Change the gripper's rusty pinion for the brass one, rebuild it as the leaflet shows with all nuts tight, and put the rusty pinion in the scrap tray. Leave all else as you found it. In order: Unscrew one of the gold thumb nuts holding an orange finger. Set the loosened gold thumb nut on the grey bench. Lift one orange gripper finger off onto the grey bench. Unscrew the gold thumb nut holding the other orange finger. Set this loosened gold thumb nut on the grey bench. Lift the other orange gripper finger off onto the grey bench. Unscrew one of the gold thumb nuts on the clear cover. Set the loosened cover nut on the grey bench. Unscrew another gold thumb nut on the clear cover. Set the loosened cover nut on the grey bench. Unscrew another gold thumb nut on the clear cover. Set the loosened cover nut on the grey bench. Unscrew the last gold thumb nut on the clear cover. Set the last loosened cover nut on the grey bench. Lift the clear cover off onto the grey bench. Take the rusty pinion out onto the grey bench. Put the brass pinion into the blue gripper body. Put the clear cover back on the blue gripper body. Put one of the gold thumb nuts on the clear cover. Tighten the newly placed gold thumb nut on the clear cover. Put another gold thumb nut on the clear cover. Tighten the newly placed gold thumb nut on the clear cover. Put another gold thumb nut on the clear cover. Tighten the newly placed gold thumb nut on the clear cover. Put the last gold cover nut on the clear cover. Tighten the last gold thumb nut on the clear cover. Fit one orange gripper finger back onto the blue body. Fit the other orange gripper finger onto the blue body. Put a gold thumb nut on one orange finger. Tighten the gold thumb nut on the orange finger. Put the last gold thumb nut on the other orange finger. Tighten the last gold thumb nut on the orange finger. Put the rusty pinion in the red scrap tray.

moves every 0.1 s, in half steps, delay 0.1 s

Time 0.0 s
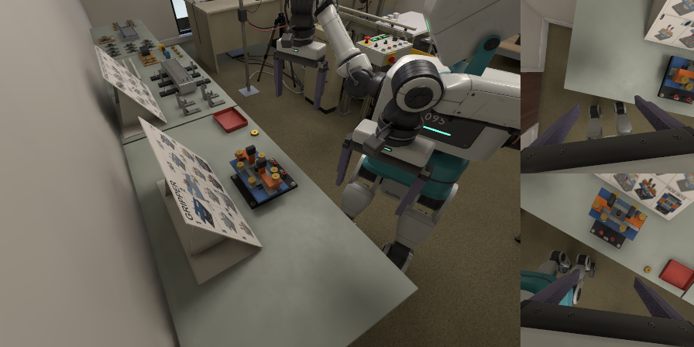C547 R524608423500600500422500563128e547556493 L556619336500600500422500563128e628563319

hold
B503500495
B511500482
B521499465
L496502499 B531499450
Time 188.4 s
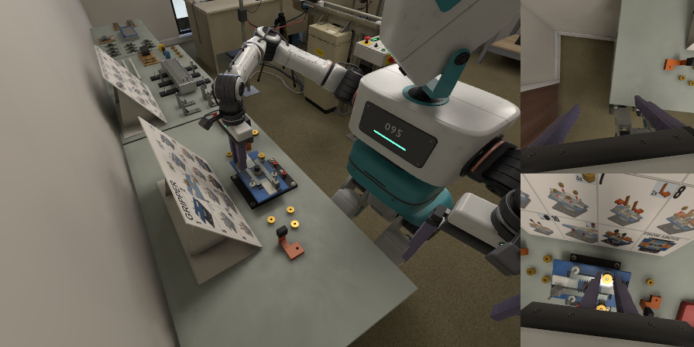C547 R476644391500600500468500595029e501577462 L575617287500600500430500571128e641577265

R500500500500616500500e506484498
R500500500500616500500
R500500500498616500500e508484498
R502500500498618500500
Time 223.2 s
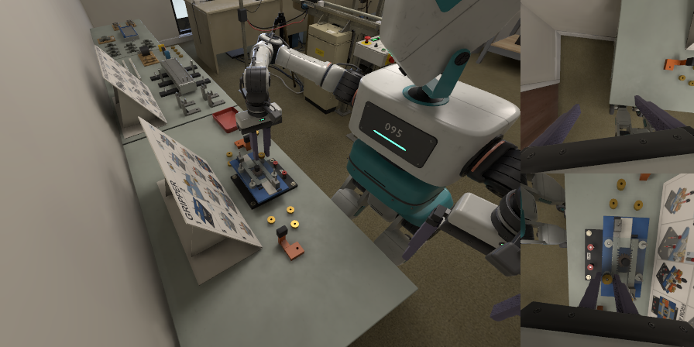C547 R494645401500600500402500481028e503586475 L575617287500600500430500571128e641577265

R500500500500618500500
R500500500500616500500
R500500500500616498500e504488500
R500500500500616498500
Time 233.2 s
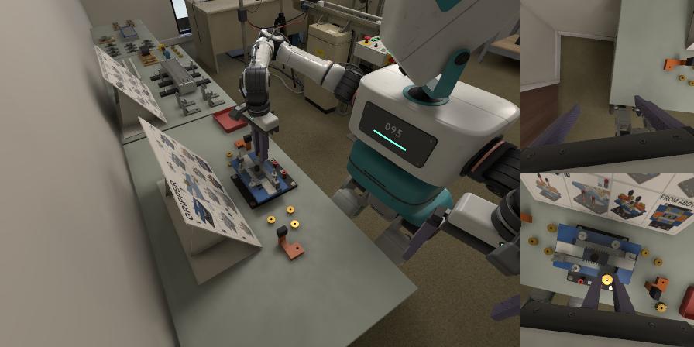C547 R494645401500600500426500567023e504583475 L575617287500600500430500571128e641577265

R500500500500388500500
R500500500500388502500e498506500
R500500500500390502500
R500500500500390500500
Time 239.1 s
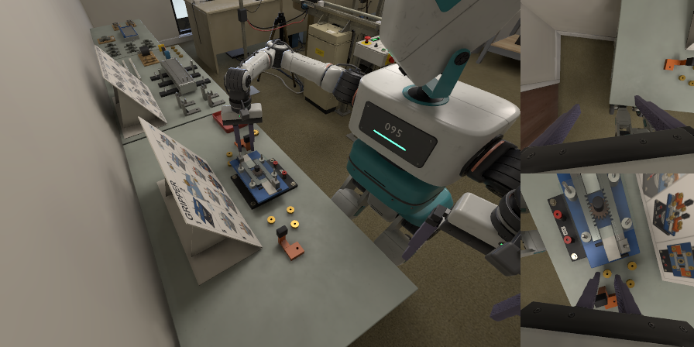C547 R479650421500600499401500490034e509595488 L575617287500600500430500571128e641577265

R513430454502474500500
R519446434500476500500
R526470423500476500500
R528490417500476500500
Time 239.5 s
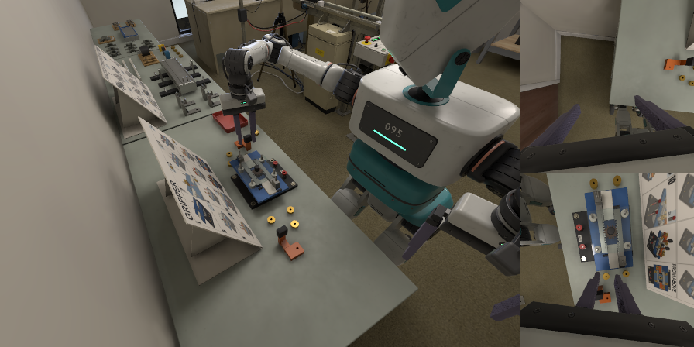C547 R483636409500600500404500471034e504587477 L575617287500600500430500571128e641577265

R526508417500476500500e475476435
R524518421498476500500
R519520436498482500500
R515520454498488500500
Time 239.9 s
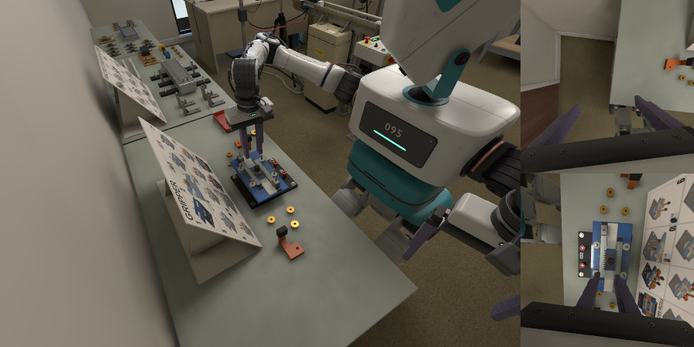C547 R489638392500600500411500454034e499583464 L575617287500600500430500571128e641577265

R507522476498492500500
R502526494
R500528502
R500524502
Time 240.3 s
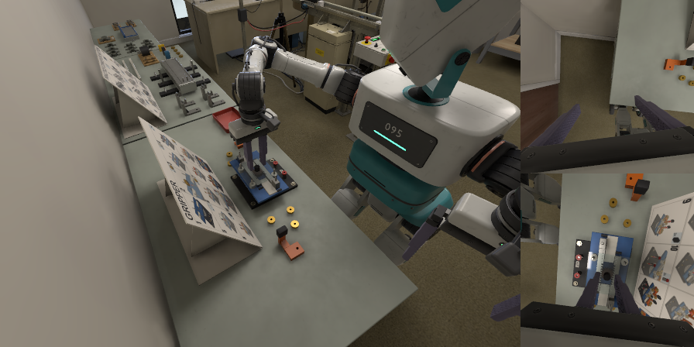C547 R490643387500600500413500450034e497585462 L575617287500600500430500571128e641577265

R500516500
hold
hold
hold
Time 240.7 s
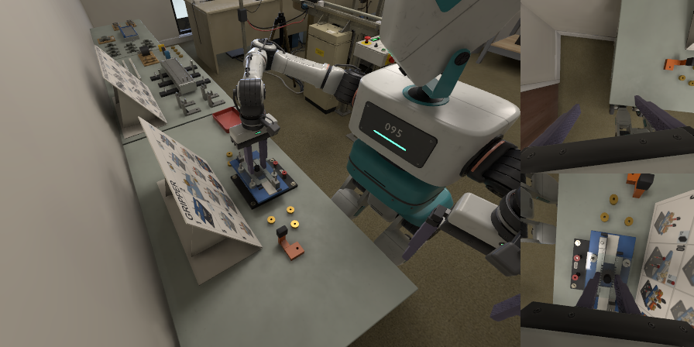C547 R490646387500600500413500450034e497586462 L575617287500600500430500571128e641577265

R500498500500500500466
hold
hold
hold
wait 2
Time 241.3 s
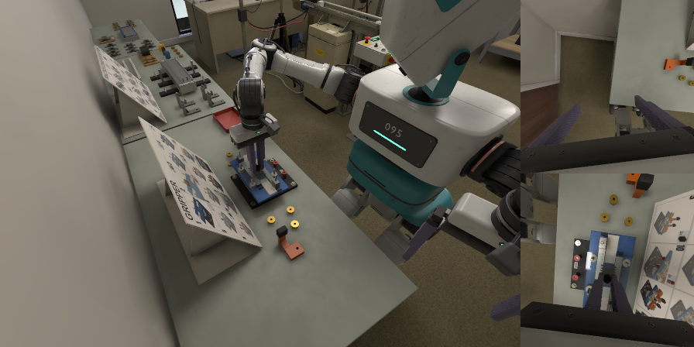C547 R490646387500600500413500450016e497586462 L575617287500600500430500571128e641577265

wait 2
R500492500
R500482500
R500472500
R500464500e504480494
R500456500502500500500e506474492
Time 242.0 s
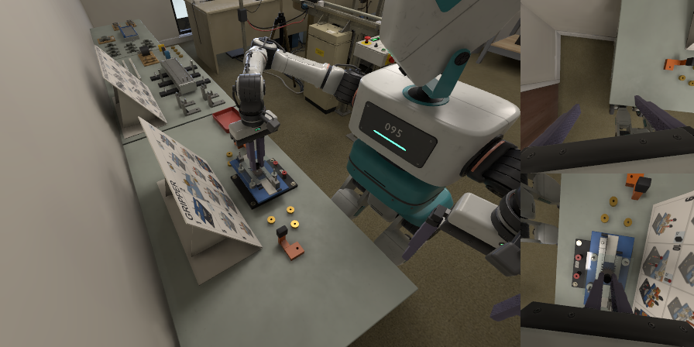C547 R490641387500600500413500450016e498583462 L575617287500600500430500571128e641577265

R496452504
R477466528
R457480555
R442490573
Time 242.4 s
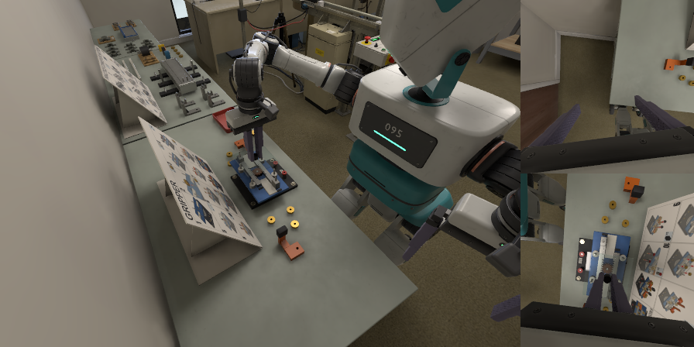C547 R485633393500600500413500450016e500582465 L575617287500600500430500571128e641577265

R438492579
R438494581e517514546
R438496581e517510540
R438506579e515516536
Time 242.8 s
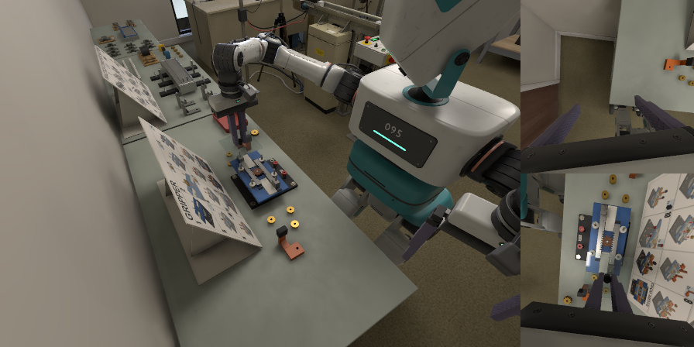C547 R473631409500600500413500450016e503586475 L575617287500600500430500571128e641577265

R440520577e513520532
R442534573e511522528
R442542571e509522524
R442548569
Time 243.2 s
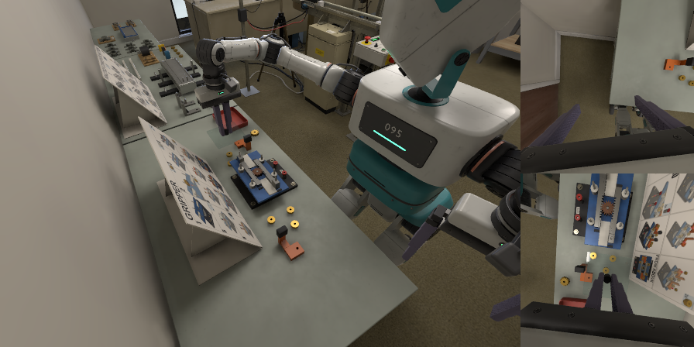C547 R460637425500600500413500450016e506591482 L575617287500600500430500571128e641577265

R441550563
R433550553
R425550542
R419550526
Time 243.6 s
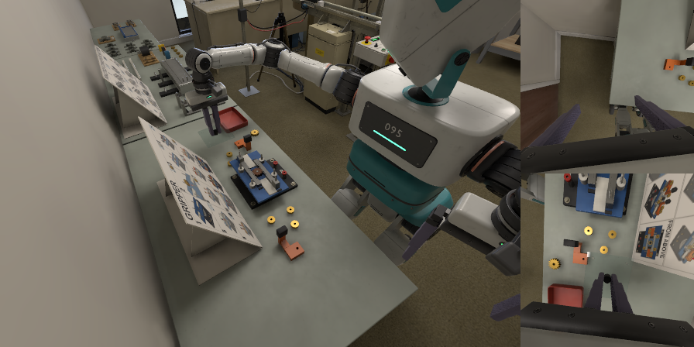C547 R446648438501600500413501450016e505595481 L575617287500600500430500571128e641577265

R418548512
R428538502
R446530497
R470524495
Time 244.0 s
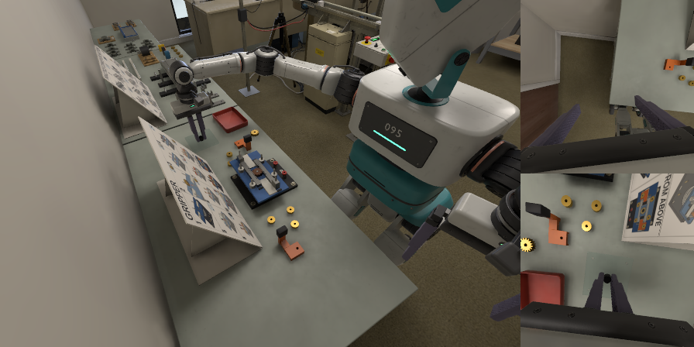C547 R430657441501600500413501450016e498597470 L575617287500600500430500571128e641577265

R490520496e498500494
R498520498
R500520500498502500523
R500514500
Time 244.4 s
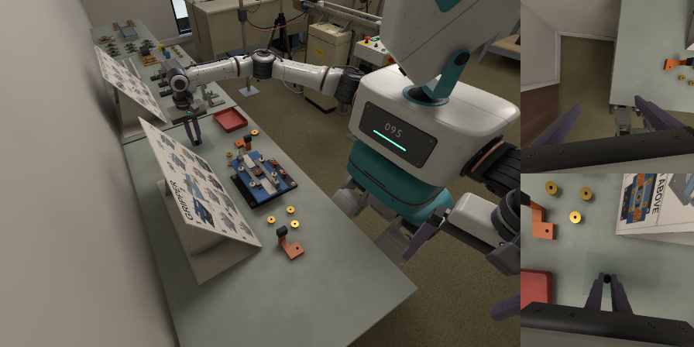C547 R428662441500600500413500450016e498597469 L575617287500600500430500571128e641577265

R500504500500500500500
hold
hold
hold
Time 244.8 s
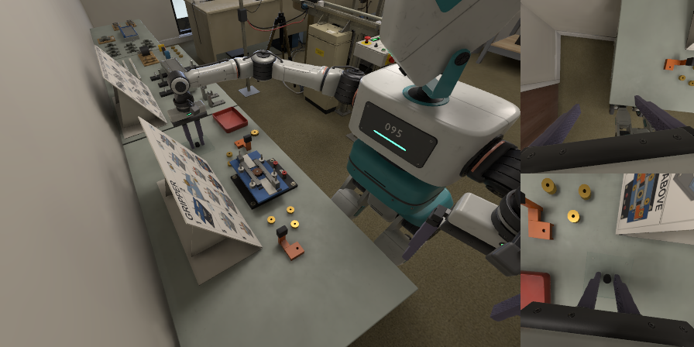C547 R428664441500600500413500451039e498598469 L575617287500600500430500571128e641577265

R500498498
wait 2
R500500500
hold
R500496500
R500476500
R500456500
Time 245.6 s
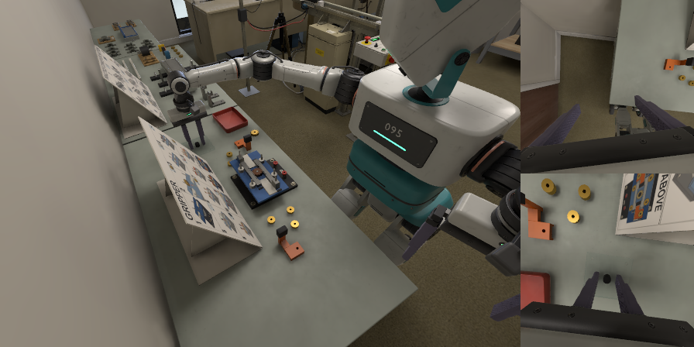C547 R428663441500600500413500451039e498597469 L575617287500600500430500571128e641577265

R500462500
R500480500
R500488500
R500488500
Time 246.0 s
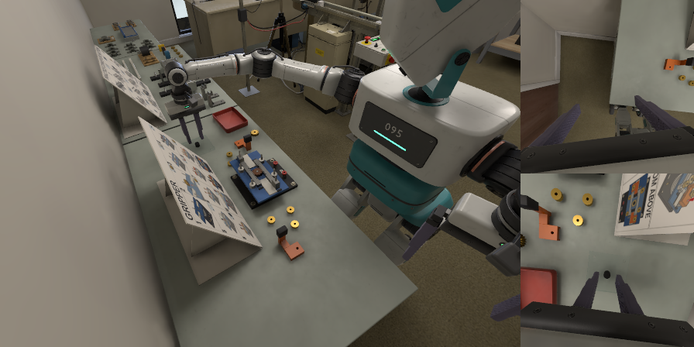C547 R428656441500600500413500451039e498595468 L575617287500600500430500571128e641577265

hold
R500498500
hold
hold
R512494488500510500500
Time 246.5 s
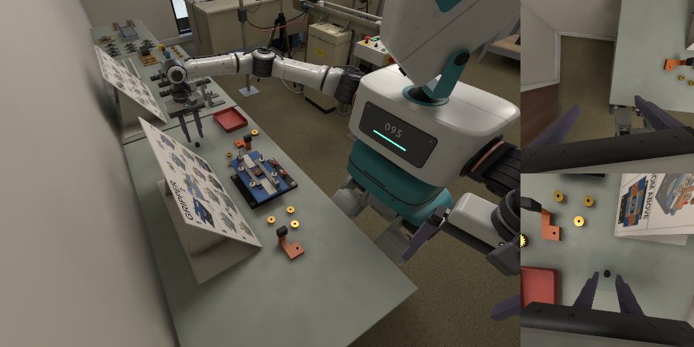C547 R428654441500600500413500451039e498595468 L575617287500600500430500571128e641577265

R529486475500520500500
R547476461500532500500
R561470449500544498500e515484524
R569466442500550498500
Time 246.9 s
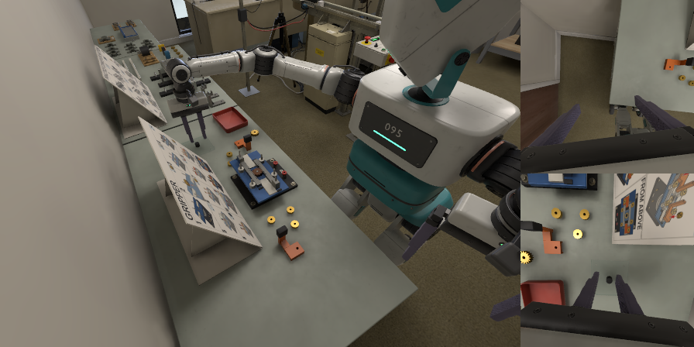C547 R435651434500600500405500468039e500593473 L575617287500600500430500571128e641577265

R571464438500552498500
R573464436498552498500
R573464438498552498500
R573464438500552498500e502476492
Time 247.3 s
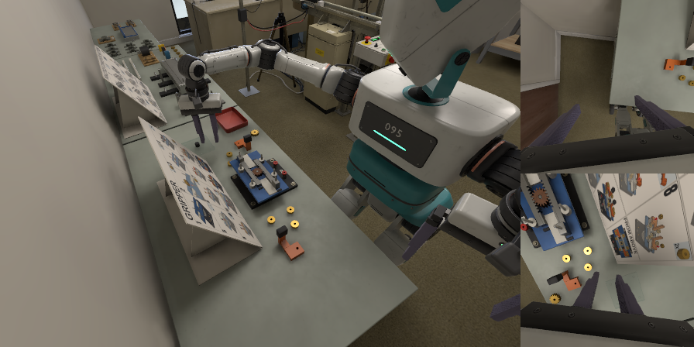C547 R451643421499600500400499506039e502590475 L575617287500600500430500571128e641577265

R573464436500552498500
R575468434498552498500
R577474434498552498500
R577482436500552498500
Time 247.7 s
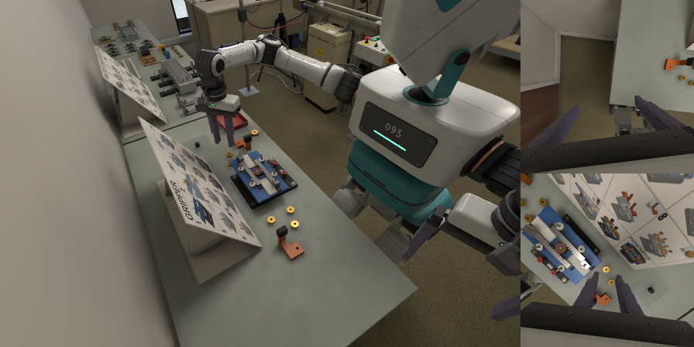C547 R467636407499600500410499544039e501585471 L575617287500600500430500571128e641577265

R575490434500552498500e495474468
R573506434498552498500e495476468
R569522440498552498500
R553532455498542498500
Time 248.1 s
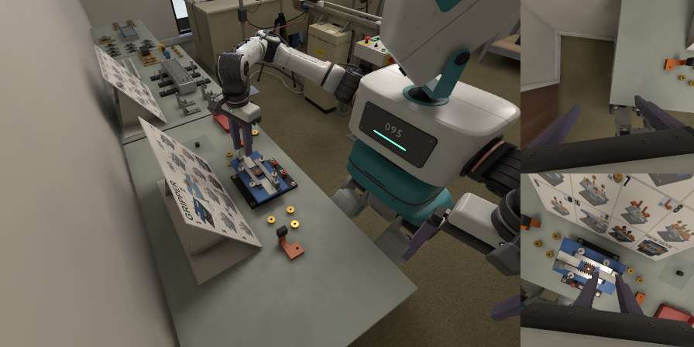C547 R483635393499600500434499575039e500580464 L575617287500600500430500571128e641577265

R535538471500532498500
R518538484500518498500
R506536494
R500520500
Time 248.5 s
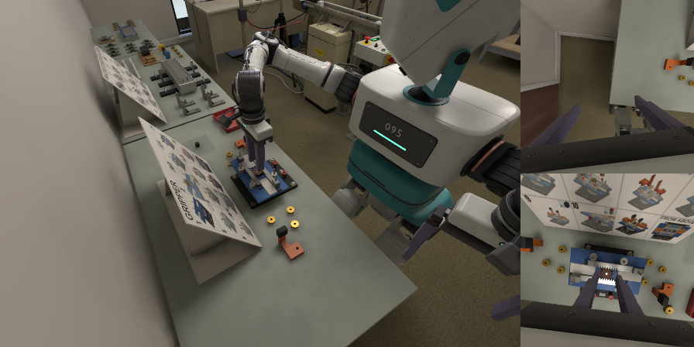C547 R490643387500600501451499587039e498582461 L575617287500600500430500571128e641577265

hold
R500500500
hold
R500502500
R498508500
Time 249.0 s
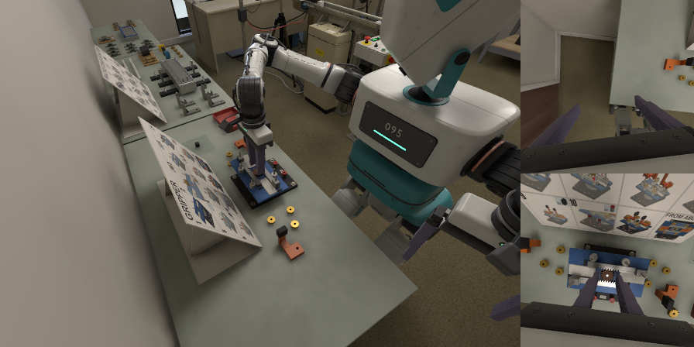C547 R490645387500600500450500587039e498582462 L575617287500600500430500571128e641577265

R498514500498500500500
R500516500
R500516500
R500514500
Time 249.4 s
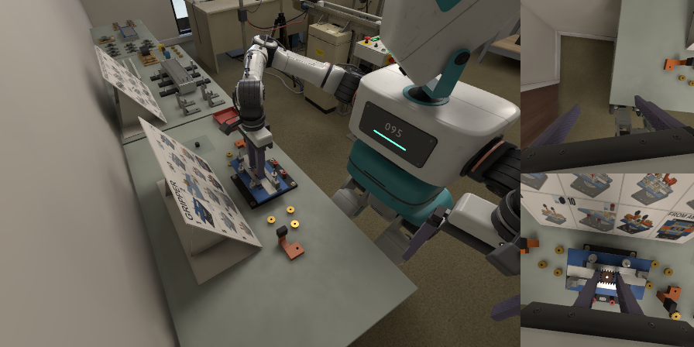C547 R490648387500600499450501587039e498584462 L575617287500600500430500571128e641577265

R500514500
hold
hold
R500500500500500500461
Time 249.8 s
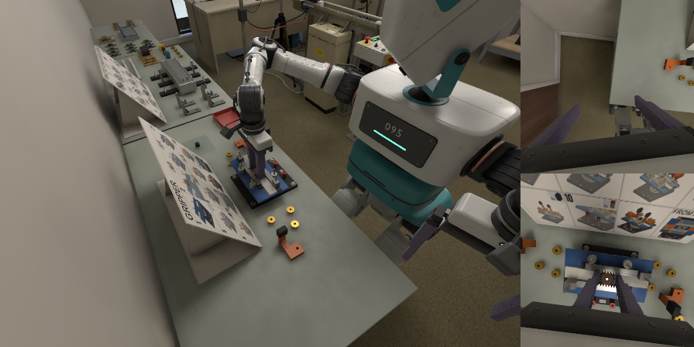C547 R490650387500600500450500587039e498585462 L575617287500600500430500571128e641577265

hold
hold
hold
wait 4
R500488500
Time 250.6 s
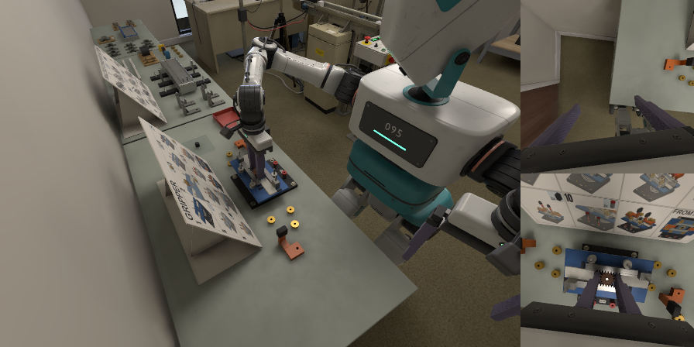C547 R490650387500600500450500587035e498585462 L575617287500600500430500571128e641577265

R500474500e504486498
R500462500e506478496
R498454504
R486444522
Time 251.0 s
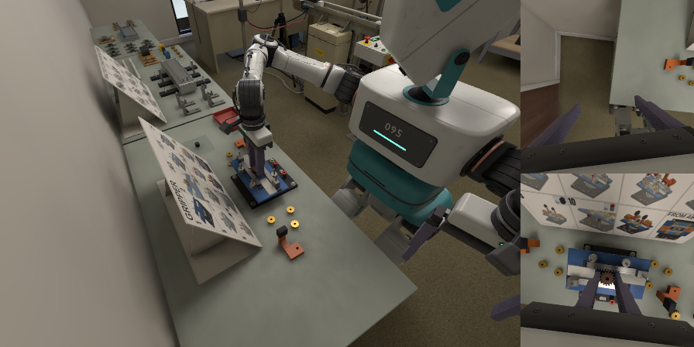C547 R490644387500600500450500587035e499581462 L575617287500600500430500571128e641577265

R469444547
R454462569
R446484583
R444498589e521520556
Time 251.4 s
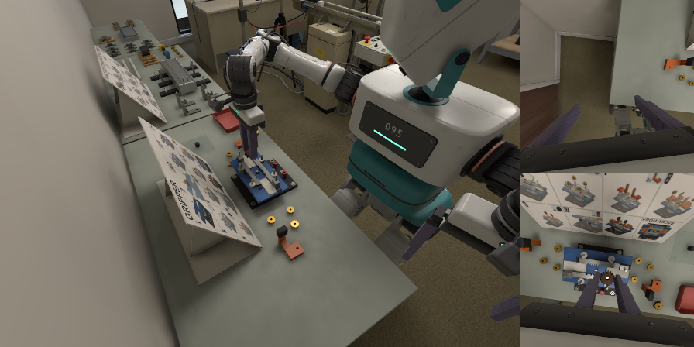C547 R481634401500600499450501587035e502583472 L575617287500600500430500571128e641577265

R444506589e521520550
R446524585e519524544
R448544579
R450554575
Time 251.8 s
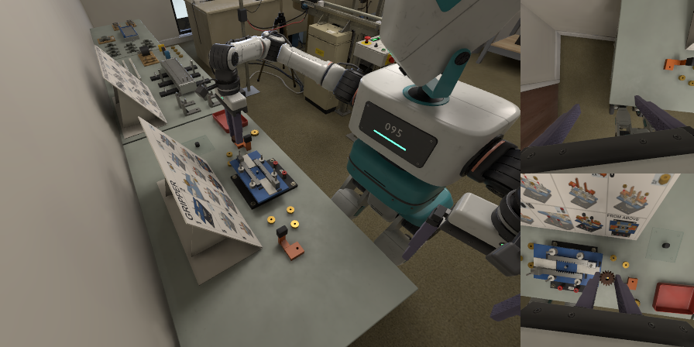C547 R470638418501600499450501587035e507589483 L575617287500600500430500571128e641577265

R452558575
R454558573
R457554567
R465542551
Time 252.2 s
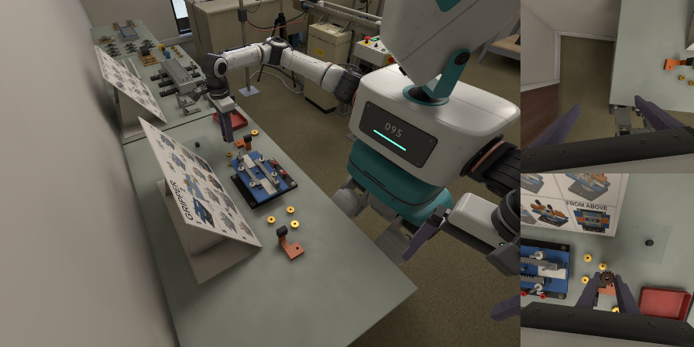C547 R460650434501600499450501587035e510596489 L575617287500600500430500571128e641577265

R477528536
R490514518
hold
hold
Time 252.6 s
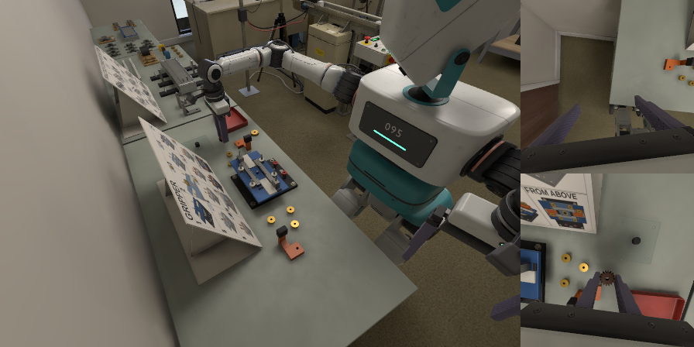C547 R456656441500600499450501587035e511597491 L575617287500600500430500571128e641577265

hold
hold
hold
R500518498
R500536498
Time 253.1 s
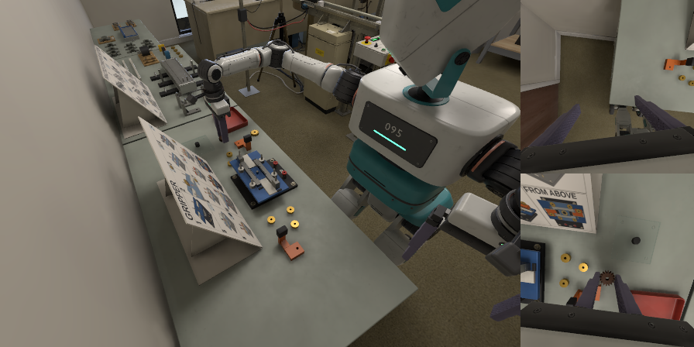C547 R456656440500600500450500587035e511598491 L575617287500600500430500571128e641577265

R500534500
R500522500
R500518500
R500516500500500500511
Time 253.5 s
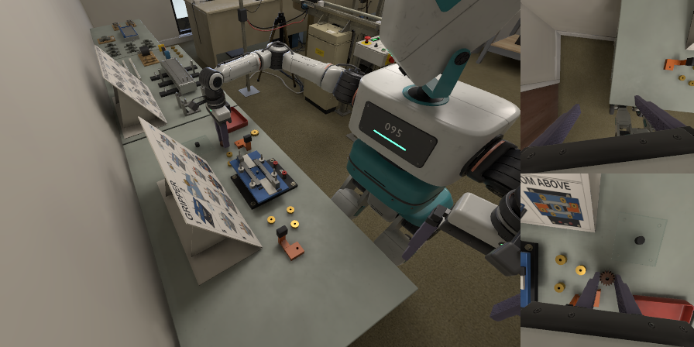C547 R456663440500600500450500587035e511599491 L575617287500600500430500571128e641577265

R500510500
hold
hold
hold
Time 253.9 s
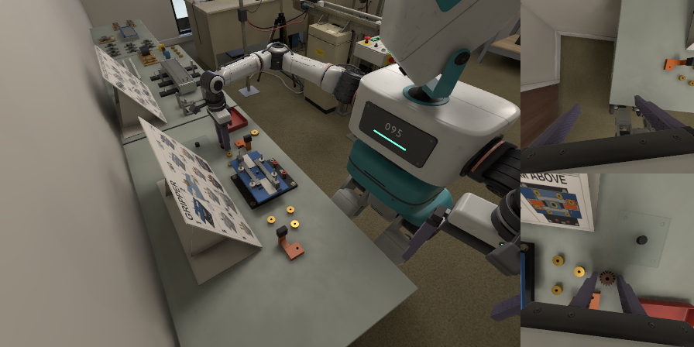C547 R456665440500600500450500587046e511599491 L575617287500600500430500571128e641577265

hold
R500480500
R504462502500500502504
R532464519500502502500
R563474537500504500500
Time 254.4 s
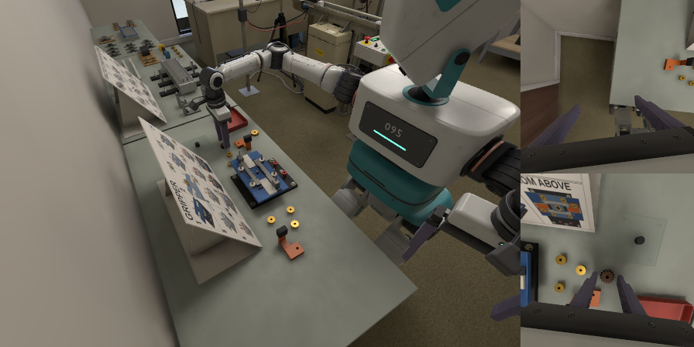C547 R457659441499600500450500587046e513599494 L575617287500600500430500571128e641577265

R581486550500506498500
R587494554500506498500
R587502552500504498500
R579508548500504498500e569544540
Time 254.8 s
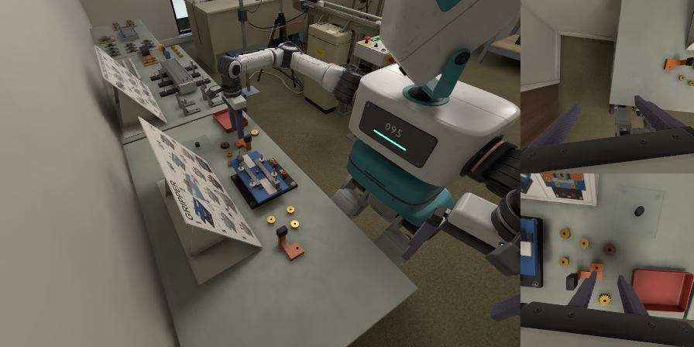C547 R474657452499600499454500589050e528607506 L575617287500600500430500571128e641577265

R559512535e549536525
R538512521502502498500e530524513
R518508510
hold
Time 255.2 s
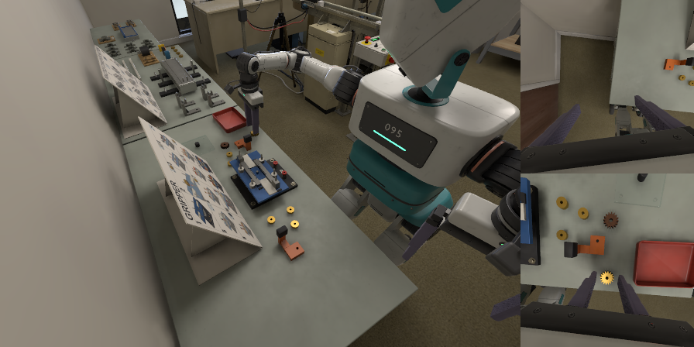C547 R485659458499600500456499590050e536613510 L575617287500600500430500571128e641577265

hold
hold
R500510500
R502520500
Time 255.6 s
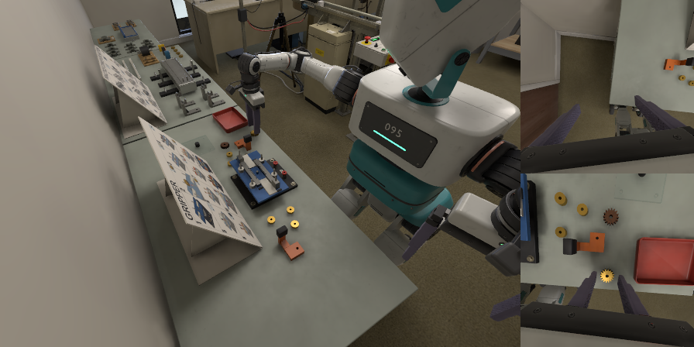C547 R486659458500600500456499590050e536613510 L575617287500600500430500571128e641577265

R502526500
R500524500
R500514502
R500504500
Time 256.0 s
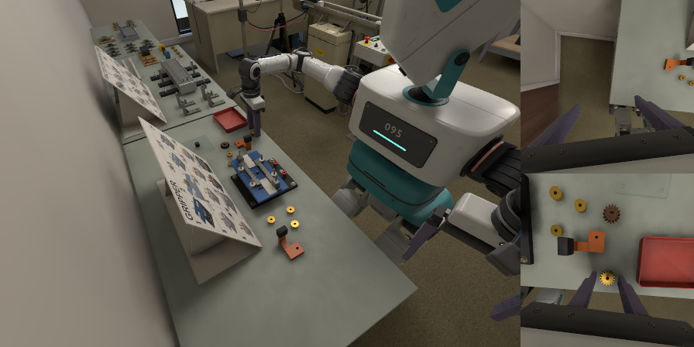C547 R486664459500600500456499590050e538613510 L575617287500600500430500571128e641577265

hold
R500500500498500500460
R500500500498500500460
R500500500500500500460
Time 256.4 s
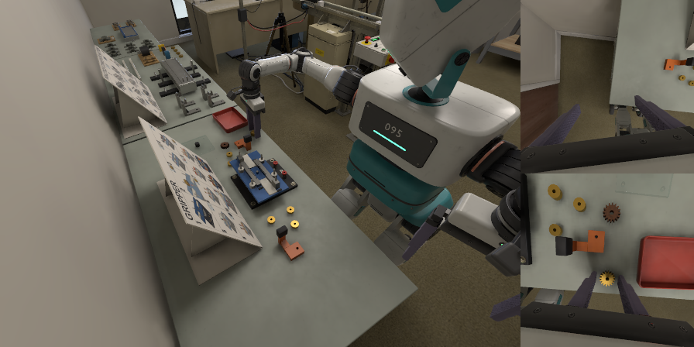C547 R486664459500600499456500590050e538613511 L575617287500600500430500571128e641577265

hold
R500500500500500500460
R500500500500500500490
R500500500500500500490
R500500500500500500490
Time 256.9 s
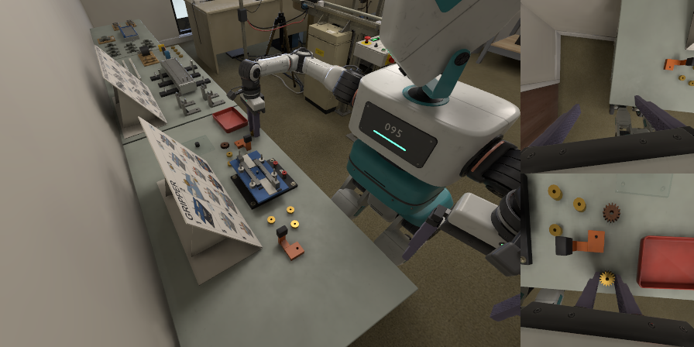C547 R486664459500600500456500590035e538613510 L575617287500600500430500571128e641577265

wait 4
R500480500
R500458496
R501444476
R503438456
